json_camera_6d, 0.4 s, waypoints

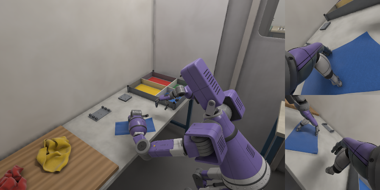R 156 102 1468, -16 81 57, -94 -31 17, 59, tips 15 10 125, 21 84 125, 4 84 125, -13 84 121. L -62 244 1411, 2 84 54, 35 50 -79, 96, tips 15 12 123, 21 -106 124, 4 -106 125, -13 -107 121. Base. Camera 1760, -2 -85 -52
{"right": {"position": [0.156, 0.102, 1.468], "rotation": [-0.310, 0.504, -0.806, -0.936, -0.309, 0.167], "gripper": 0.059, "thumb": [0.015, 0.010, 0.125], "index": [0.021, 0.084, 0.125], "middle": [0.004, 0.084, 0.125], "ring": [-0.013, 0.084, 0.121]}, "left": {"position": [-0.062, 0.244, 1.411], "rotation": [0.938, -0.200, 0.283, 0.346, 0.501, -0.793], "gripper": 0.096, "thumb": [0.015, 0.012, 0.123], "index": [0.021, -0.106, 0.124], "middle": [0.004, -0.106, 0.125], "ring": [-0.013, -0.107, 0.121]}, "base": [0.000, 0.000, 0.000]}

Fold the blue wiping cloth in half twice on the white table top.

{"right": {"position": [0.156, 0.102, 1.468], "rotation": [-0.310, 0.503, -0.806, -0.936, -0.308, 0.168], "gripper": 0.059, "thumb": [0.015, 0.010, 0.125], "index": [0.021, 0.084, 0.125], "middle": [0.004, 0.084, 0.126], "ring": [-0.013, 0.085, 0.121]}, "left": {"position": [-0.049, 0.247, 1.409], "rotation": [0.989, -0.096, 0.112, 0.146, 0.526, -0.838], "gripper": 0.096, "thumb": [0.015, 0.012, 0.123], "index": [0.021, -0.106, 0.124], "middle": [0.004, -0.104, 0.126], "ring": [-0.013, -0.107, 0.121]}, "base": [0.000, 0.000, 0.000]}
